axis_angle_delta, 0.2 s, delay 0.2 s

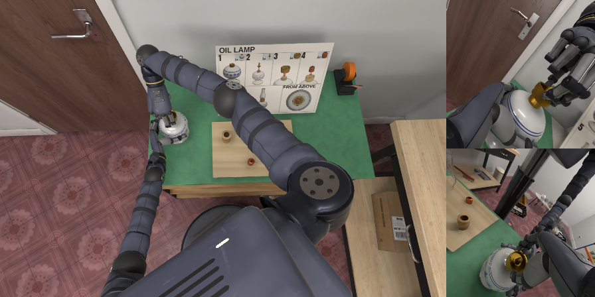R 556 -139 890, -3 2 -100, -89 46 3, 41, tips 15 18 124, 24 73 125, 7 75 125, -10 43 56, -22 42 51. L 556 -131 807, 20 -94 -26, -98 -21 0, 96, tips 15 18 119, 21 -107 123, 4 -109 123, -12 -106 122, -28 -104 103. Base. Camera 132 -56 1753, 23 -18 -96, -61 -79 0

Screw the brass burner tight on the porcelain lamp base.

right position: 0.1 0.0 2.2; rotation: -0.77 -0.38 -0.51 0.2; gripper: 2.6; thumb: 0.2 2.4 -0.5; index: -0.1 -1.1 -0.2; middle: 0.0 -1.1 -0.3; ring: 0.0 0.0 0.0; little: 0.0 0.0 0.0
left position: 0.1 0.0 0.0; rotation: 0.02 -0.17 0.99 0.2; thumb: -0.1 -0.3 0.1; index: 0.0 0.6 0.2; middle: 0.0 0.0 0.0; ring: 0.0 0.0 0.0; little: 0.0 -0.1 -0.1
base: 0.0 0.0 0.0
